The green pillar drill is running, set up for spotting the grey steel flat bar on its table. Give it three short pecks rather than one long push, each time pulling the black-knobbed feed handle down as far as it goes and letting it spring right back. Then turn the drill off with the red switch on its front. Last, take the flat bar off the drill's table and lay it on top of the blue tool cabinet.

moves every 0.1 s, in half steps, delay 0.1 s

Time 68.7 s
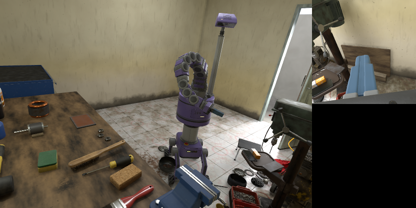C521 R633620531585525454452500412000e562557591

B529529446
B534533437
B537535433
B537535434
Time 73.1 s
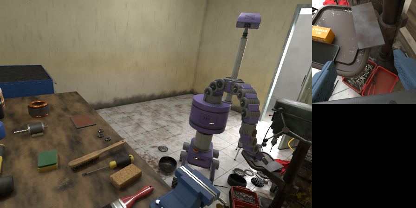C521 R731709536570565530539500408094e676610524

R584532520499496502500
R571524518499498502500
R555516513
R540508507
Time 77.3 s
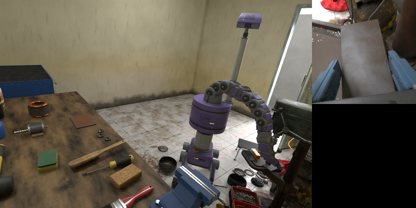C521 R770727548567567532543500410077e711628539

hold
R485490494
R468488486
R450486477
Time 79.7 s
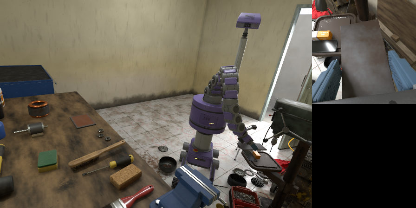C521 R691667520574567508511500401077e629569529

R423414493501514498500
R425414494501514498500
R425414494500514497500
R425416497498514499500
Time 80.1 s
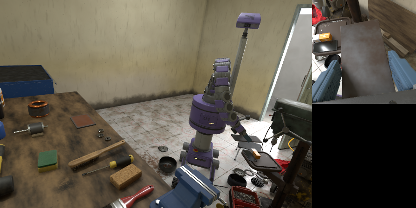C521 R675650517574567500500500400077e616553538

R425416497500514500500
R427416498501514498500
R427420498501514498500e472444544
R425418494498516499500e475446544
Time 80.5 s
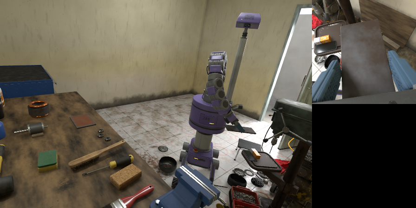C521 R659633517574567493490500401077e607539549

R425416497498516499500
R425418497498516499500
R426416499501514498500
R426416499500514500500
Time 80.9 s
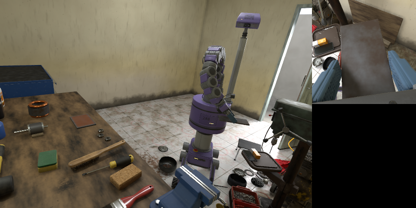C521 R643617515573567484478500402077e602527560

R427416498498514499500
R435426497498514499500
R448440499500510497500
R462456497498508499500
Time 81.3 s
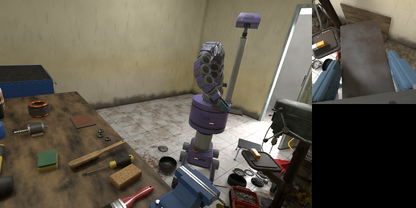C521 R628601515571567477469500405077e598518569

R474468498498506499500
R489480502
hold
hold
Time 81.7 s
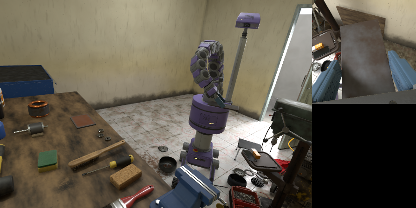C521 R622595514570567474465500406077e595515572

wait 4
R502492504
hold
hold
hold
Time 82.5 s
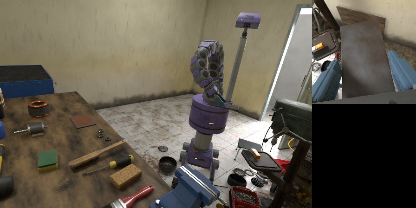C521 R622595514570567474465500406077e596515572

hold
B500496500
B500489501
B500481502
B499473502
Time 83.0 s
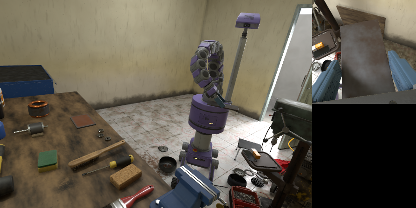C521 R621595515570567474465500406077e594515573

B499466503
B499460504
B499454504
B499448504
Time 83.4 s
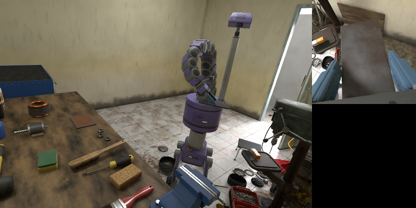C521 R607595520570567475466500406077e580515577

B499442505
B499438505
B499435505
B499432506
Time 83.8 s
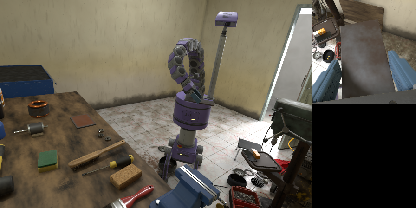C521 R584595527570567476467500405077e558515584

B499429506
B498428506
B498427506
B499429506
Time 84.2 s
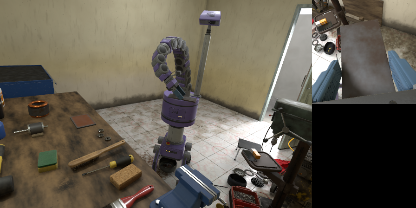C521 R557595536571567477469500405077e531515592

B499430506
B499432506
B499435505
B499439505
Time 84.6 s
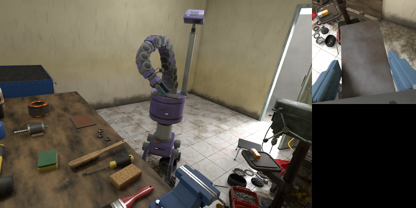C521 R530595544571567478471500404077e503515600

B499443505
B499449504
B499455503
B499461503
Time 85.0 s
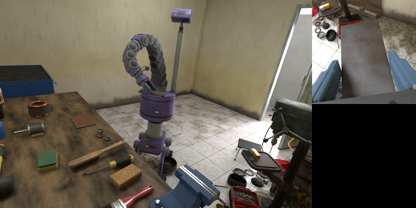C521 R508595550572566479472500404077e480515606

B499468503
B499475502
B500482502
B500491501
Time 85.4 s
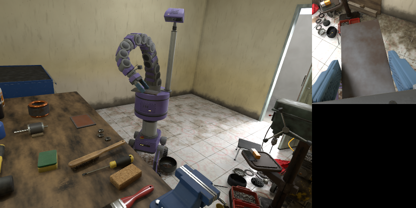C521 R497595554572567480473500404077e467515609

B500496499
B502495496
B504488491
B506480485
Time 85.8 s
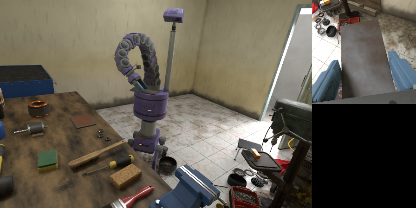C521 R495595554571567479472500404077e464515610

B507473480
B509467475
B511461470
B512456466
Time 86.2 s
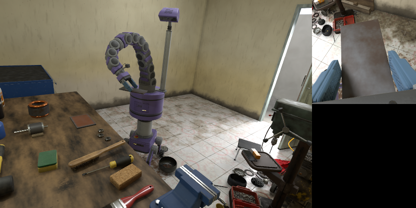C521 R473595555570567475466500406077e447515612

B513451462
B515447459
B516442455
B516438453
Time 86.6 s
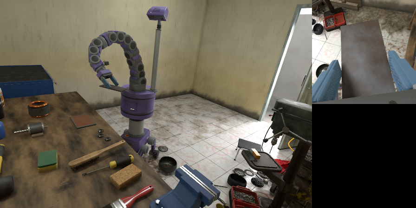C521 R435595560566567466455500411077e418515620

B517435450
B517433448
B518430447
B518429446
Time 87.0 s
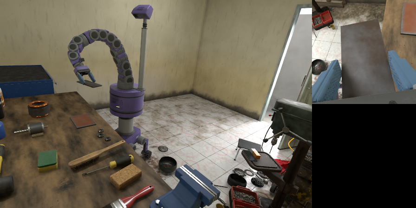C521 R389595573561567457442500419077e382515634

B518430446
B517431447
B517432448
B517433449
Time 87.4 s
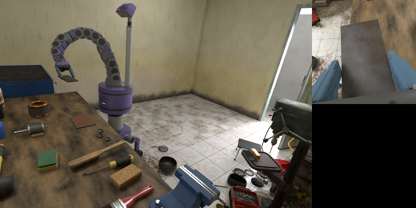C521 R342595594553567447430500429077e345515655

B517435450
B516438453
B515443456
B514447459
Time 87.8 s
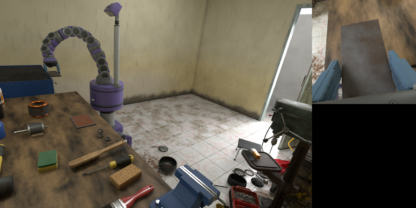C521 R303595620545567440420500440077e315515680

B513452463
B512458468
B510465473
B508470477
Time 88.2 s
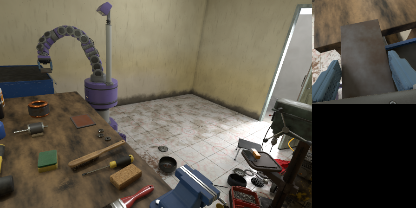C521 R276595643538566436414500449077e294515702

B506477482
B505483487
B503490492
hold
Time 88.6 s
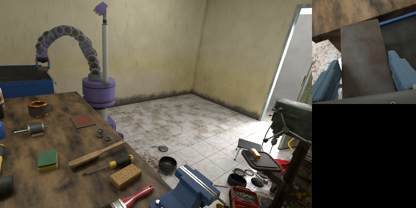C521 R266595654535567434412500453077e285515713

hold
hold
hold
hold
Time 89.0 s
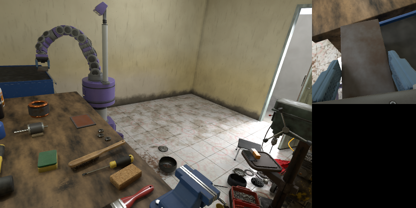C521 R266595653535567434411500454077e285515714

R476502499
R449510495
R422514491
R409514492
